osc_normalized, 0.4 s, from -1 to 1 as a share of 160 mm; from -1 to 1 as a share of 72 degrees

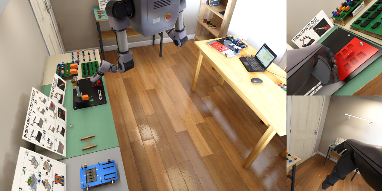R 473 -277 1246, 43 27 -86, 90 -22 38, 96, tips 15 -12 123, 26 105 124, 5 106 125, -16 106 122, -40 102 103. L 327 325 838, -4 -5 -100, -45 -89 6, 8, tips 16 -30 109, 22 -63 110, 5 -43 74, -11 -40 66, -27 -37 59. Base. Camera -959 763 1947, 59 -43 -69, -59 -81 0

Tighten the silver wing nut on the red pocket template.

[0.000, 0.000, 0.000, 0.000, 0.000, 0.000, -1.00, 0.000, 0.000, 0.000, 0.000, 0.000, 0.000, 0.000, 0.000, 0.000, 0.000, 0.000, 0.000, 0.000, 0.000, 0.000, 0.016, 0.005, -0.003, 0.026, -0.040, -0.556, 0.84, 0.000, 0.000, 0.000, 0.000, 0.000, 0.000, 0.000, 0.000, 0.000, 0.000, 0.000, 0.000, 0.000, 0.000, 0.000, 0.000, 0.000, 0.000]
